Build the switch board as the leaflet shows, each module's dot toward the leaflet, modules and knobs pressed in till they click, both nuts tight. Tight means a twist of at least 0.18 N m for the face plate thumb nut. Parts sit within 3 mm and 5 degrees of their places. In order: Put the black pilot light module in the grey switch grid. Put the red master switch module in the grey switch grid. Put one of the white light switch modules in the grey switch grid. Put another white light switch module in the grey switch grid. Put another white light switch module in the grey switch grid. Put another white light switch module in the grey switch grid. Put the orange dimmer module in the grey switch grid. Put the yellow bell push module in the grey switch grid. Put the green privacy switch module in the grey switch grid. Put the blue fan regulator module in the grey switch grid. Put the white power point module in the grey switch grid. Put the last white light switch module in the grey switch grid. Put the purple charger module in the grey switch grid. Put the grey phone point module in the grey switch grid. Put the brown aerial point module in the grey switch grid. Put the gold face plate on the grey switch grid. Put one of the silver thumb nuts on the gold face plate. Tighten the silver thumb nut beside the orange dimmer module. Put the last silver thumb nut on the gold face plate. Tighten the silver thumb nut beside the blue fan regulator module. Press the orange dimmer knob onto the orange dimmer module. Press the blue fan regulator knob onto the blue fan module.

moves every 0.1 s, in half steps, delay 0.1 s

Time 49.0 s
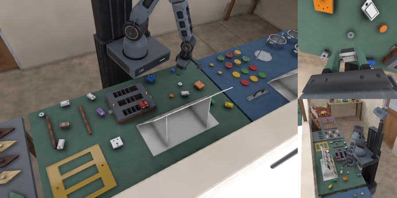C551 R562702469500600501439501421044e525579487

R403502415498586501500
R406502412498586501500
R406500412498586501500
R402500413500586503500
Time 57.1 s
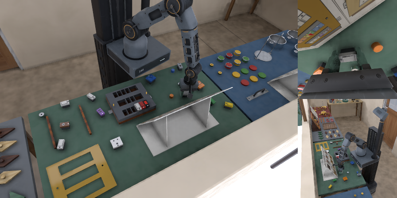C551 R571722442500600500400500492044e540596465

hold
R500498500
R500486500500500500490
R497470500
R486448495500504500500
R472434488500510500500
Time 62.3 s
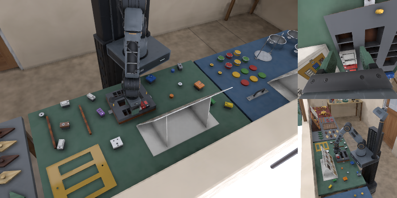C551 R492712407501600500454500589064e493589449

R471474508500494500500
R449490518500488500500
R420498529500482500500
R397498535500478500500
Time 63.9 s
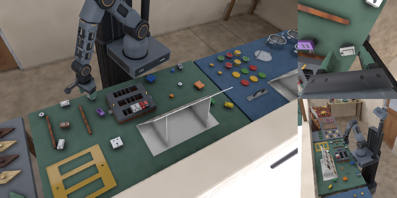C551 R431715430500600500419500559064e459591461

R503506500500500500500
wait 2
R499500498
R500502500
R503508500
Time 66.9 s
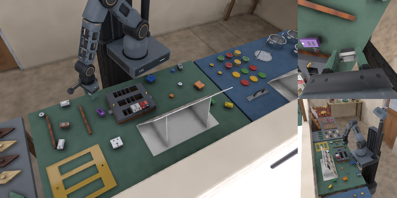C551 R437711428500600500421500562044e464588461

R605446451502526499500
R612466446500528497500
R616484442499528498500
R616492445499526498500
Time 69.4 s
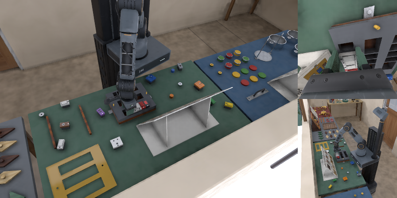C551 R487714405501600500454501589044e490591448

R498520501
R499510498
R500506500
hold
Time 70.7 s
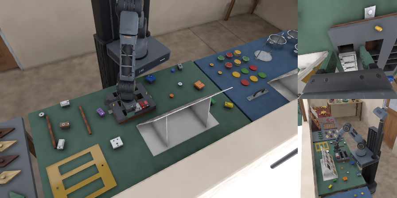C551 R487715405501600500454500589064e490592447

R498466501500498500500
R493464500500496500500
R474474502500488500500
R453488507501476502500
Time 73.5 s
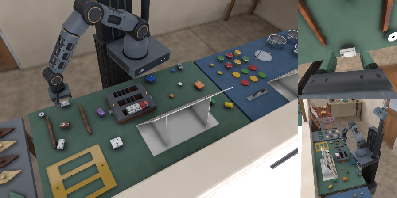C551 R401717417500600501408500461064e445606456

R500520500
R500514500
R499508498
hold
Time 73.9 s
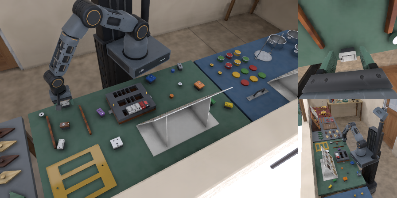C551 R401721417500600501408500461064e444609455

hold
hold
R500500500500500500472
hold
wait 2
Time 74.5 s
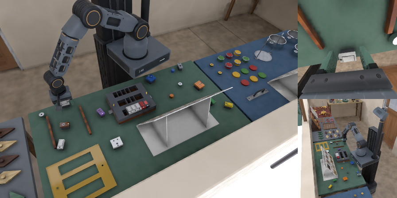C551 R400721417500600501408500461060e443609455

hold
hold
hold
hold
R501492502
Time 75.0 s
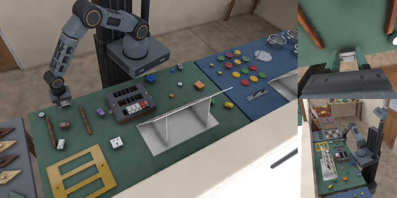C551 R400721417500600501408500461044e443609455

R501480502
R507460500500504500500
R518440497500510500500
R538430494500520500500
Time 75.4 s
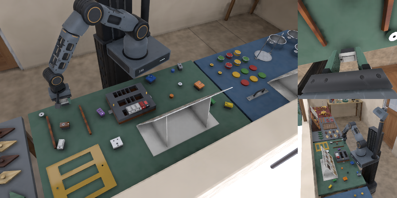C551 R401715417500600500407500463044e445606456

R560430491500532500500
R585446485500546500500
R608466478500558497500
R623482475500564497500
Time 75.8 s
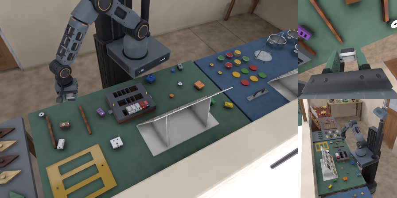C551 R416702414499600500401499490044e455594459

R627492474500566500500
R628498476500566500500
R627500477499568498500
R627500477499568498500
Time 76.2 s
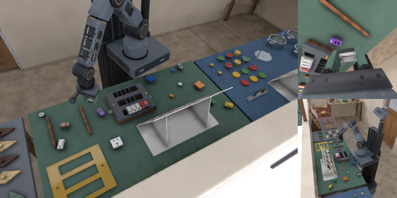C551 R443700409499600500407499538044e469588458

R626500475499566498500
R617504477500562497500
R603506479500556497500
R585510480499546498500
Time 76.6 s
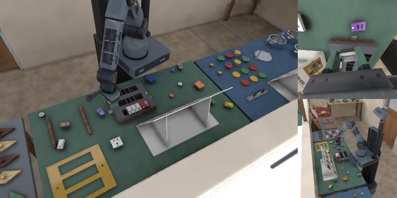C551 R468701404500600500435500576044e481585456

R567514486500534500500
R543518491500522500500
R521518495499510498500
R507516500499504498500
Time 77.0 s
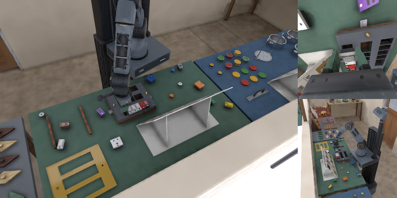C551 R480704402500600500453500588044e487586453

R503510500
R500504500
R500502500
hold
R500500500
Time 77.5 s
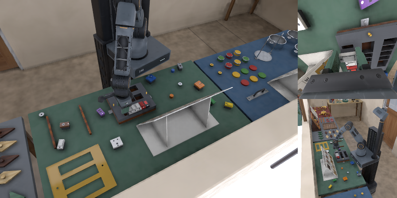C551 R481706402500600500454501589044e487588452

hold
R500502500
R502508499
R503514500
R502520499
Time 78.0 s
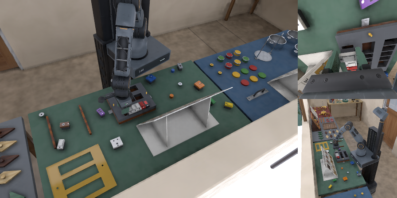C551 R481707402500600500454500589044e487588451

R500524500500498500500
R500528500
R500530500
R500528500
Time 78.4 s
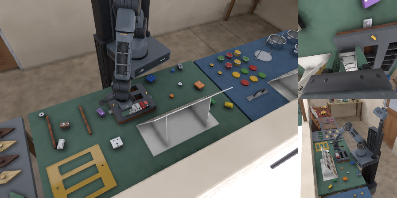C551 R481712402500600500453500588044e487591448

R500526500
R500522500
hold
R500506500
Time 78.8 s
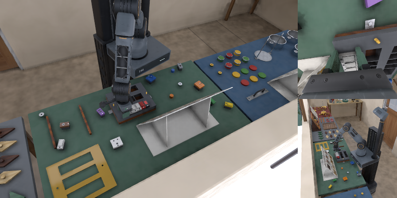C551 R481716402501600500453500588044e487593445

R500504500
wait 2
R500504500500500500520
R500502500
hold
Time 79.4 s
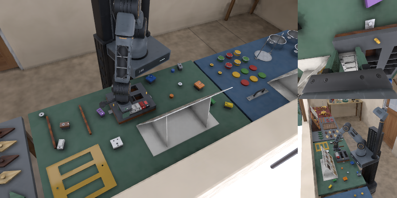C551 R481716402501600500453500588044e487593445

hold
hold
R500496500
R500484500
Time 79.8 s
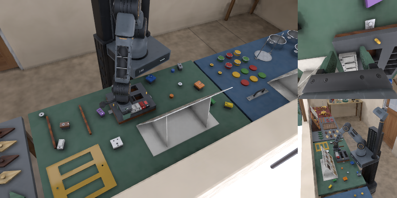C551 R481716402501600500453500588064e487593445

R500474500
R501466502
R508464504500498500500
R525474514500490500500
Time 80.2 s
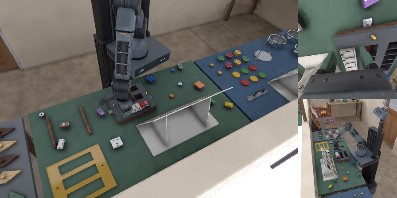C551 R481710402501600500453501588064e487590448

R545490524500480500500
R569498536500470500500
R589498547500462500500
R603498553500456500500
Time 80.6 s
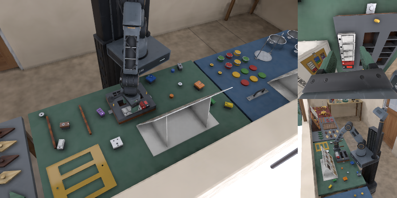C551 R493708408500600500439501579064e492586453

R613500556500452500500
R615502559502450499500
R614502561502450499500
R614502561502450499500
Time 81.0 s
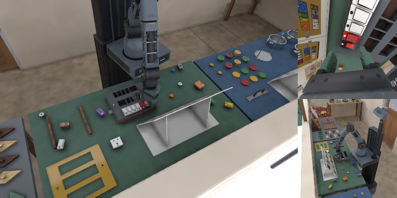C551 R517707420500600500415500553064e504583458

R615500559500452500500
R615498559500452500500
R614498558502450499500
R614500558502450499500
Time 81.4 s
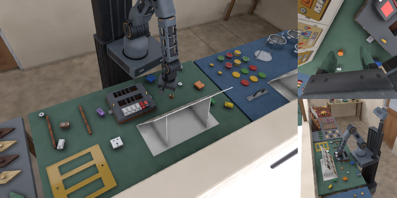C551 R541707433499600500402499519064e516583465

R613502556500452497500
R611502557500452497500
R611500557502450499500
R612500559502450499500
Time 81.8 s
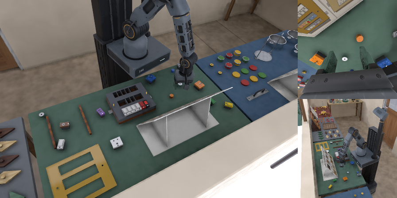C551 R564708445500600499401500483064e528585471

R612502559502452499500
R601502553502456499500
R586502544502462499500
R568510532502472499500
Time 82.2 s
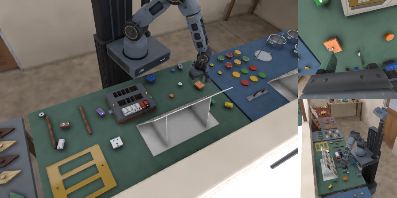C551 R586708457500600500413499451064e539589478

R549520523502480499500
R527526513502488499500
R512524506
R504516502
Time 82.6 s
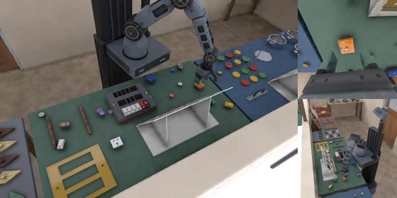C551 R595712462500600501420500440064e546595480

R502508499
R499504498
hold
hold
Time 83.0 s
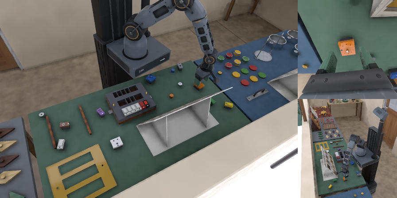C551 R595714462500600501420500440064e548596479

hold
R501512502
R501524502
R500530503
R498526501
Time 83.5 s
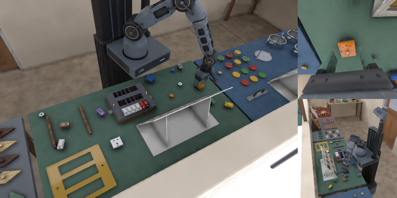C551 R596716462500600501420500440064e549598479

R498520501
R500514500
hold
R500502500
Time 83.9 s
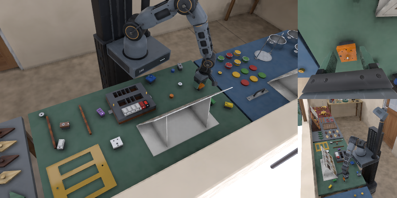C551 R595721462500600501420500440064e551601478

hold
hold
R500500500500500500472
hold
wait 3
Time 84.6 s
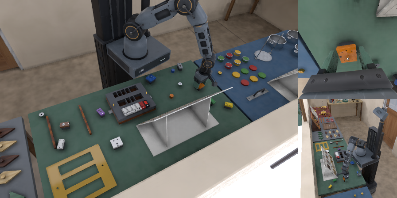C551 R595721462500600501420500440054e551601478

hold
hold
hold
R499492498500502500500
R498480497
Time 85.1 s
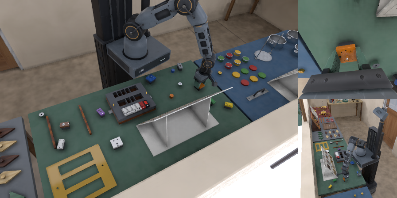C551 R595721462500600501420500440044e552601478

R485460489500508500500
R465438479500518500500
R442428465500532500500
R422432451500544500500
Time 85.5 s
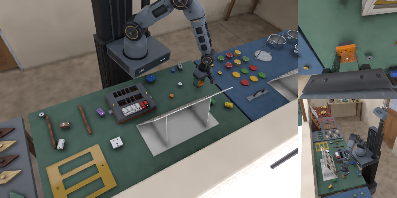C551 R590711459501600501414501448044e546595478

R405448441500554503500
R395468438500560503500
R389486443498562501500
R383498449500562500500
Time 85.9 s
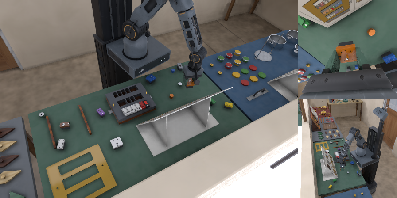C551 R570701447501600500401501486044e530584476

R382500457500562500500
R383500462500562503500
R384498466500562503500
R379498467500562503500
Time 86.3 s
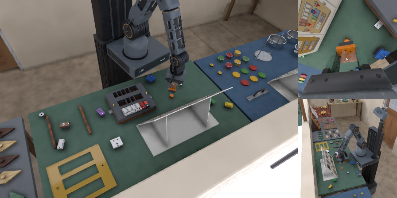C551 R545701438501600500405501531044e518580472

R374498470498562501500
R372500477498562501500
R379500484500558503500
R393500489501552502500
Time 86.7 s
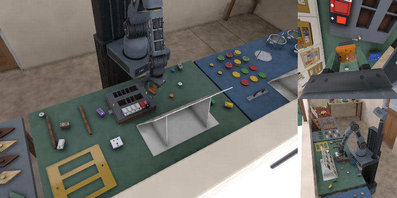C551 R519701432501600500429501570044e506577471

R414506494501544502500
R436514497500532503500
R460518499500520503500
R478518501500510500500
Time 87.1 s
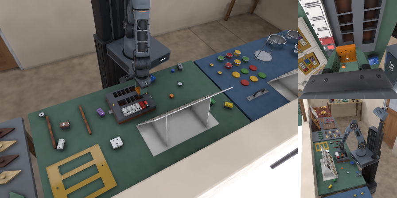C551 R502703431500600500451500587044e498577470

R492514499500504500500
R497510500
R500506500
hold
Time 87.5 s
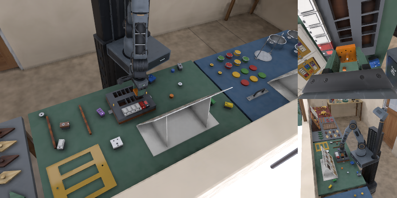C551 R501705431500600500454500589044e497578466

hold
hold
R499506498
R499512498
R500520500
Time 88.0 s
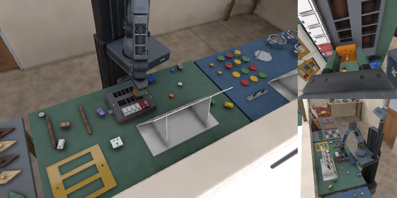C551 R500706431500600500454500589044e497579466

R501526502
R501530502
R500530500
R498530501
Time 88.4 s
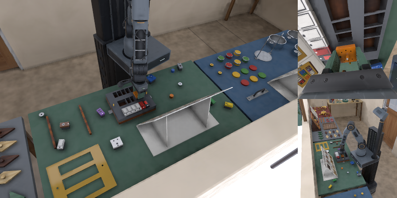C551 R501712431500600500454500589044e498582460

R498528501
R498522501
R497516500
R497514500
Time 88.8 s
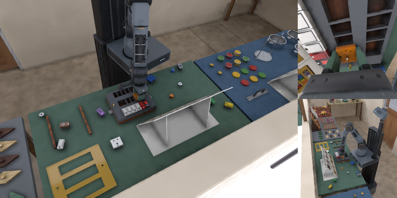C551 R501716431501600500454500589044e498585455

R497510500
R497508500
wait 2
R497506500500500500520
R498504501
R498502501
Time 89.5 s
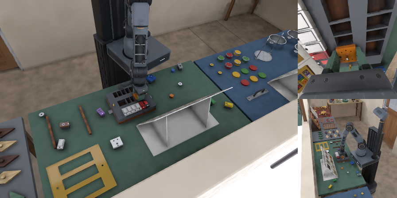C551 R501716431501600500454500589044e498585455

hold
hold
R499498498
R502484499
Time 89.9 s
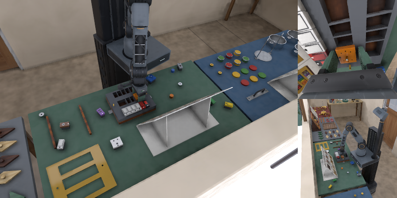C551 R500716431501600500454500589062e498585455

R504470499
R513448501500498500500
R525432504500496500500
R550424508500492500500
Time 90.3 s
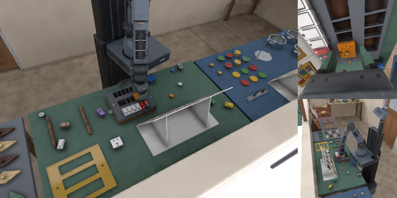C551 R501710431501600500454500589064e498581462

R575424512501488502500
R598432512500484500500
R614442513500480500500
R624462514502478499500
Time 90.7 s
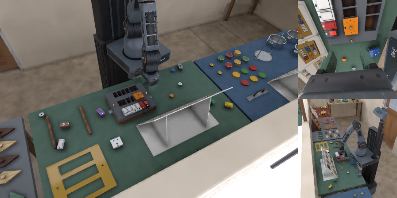C551 R516694433500600499446500584064e501574479

R627480511502478499500
R626494510502480499500
R626500507502480499500
R627504504500478497500
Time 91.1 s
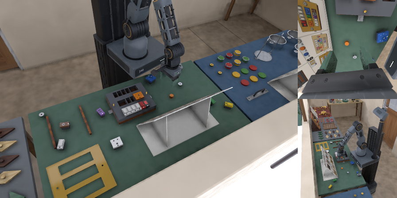C551 R542688436499600500434500575064e508575480

R627506501500478497500
R626504497502478499500
R630502492502478499500
R631498489500478497500
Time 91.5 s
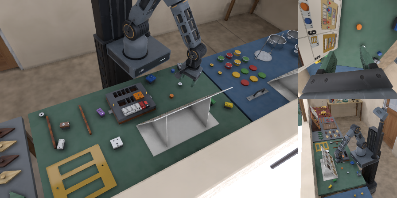C551 R569689436499600500423500564064e522580475

R629498487499480498500
R628500486499480498500
R627508484502478499500
R625522481502478499500
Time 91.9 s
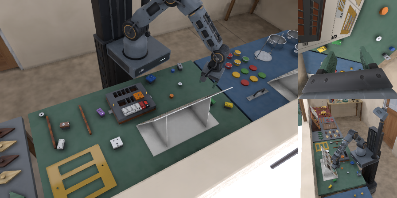C551 R596688433500600500414500551064e537591471

R619540480499480498500
R609562480499482498500
R593576479500484497500
R571580483500486497500
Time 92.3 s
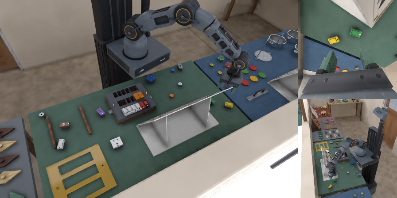C551 R621695429499600500407499538064e554611467

R551576485499490498500
R530564493
R515552497
R506536498
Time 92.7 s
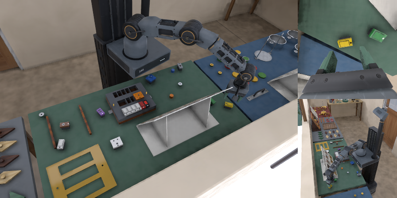C551 R632710427499600500405499531064e562633464

R503522500
R502510499
R500504500500498500500
hold
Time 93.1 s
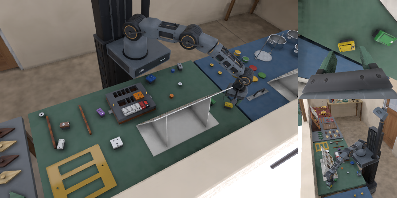C551 R633716426500600500405500531064e563637463

hold
R500508500
R500518500
R501522502
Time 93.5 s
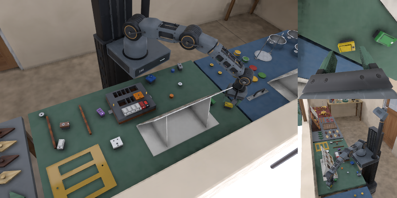C551 R633716426500600500405500530064e563638463

R501520502
R502516499
R500510497
R499504498
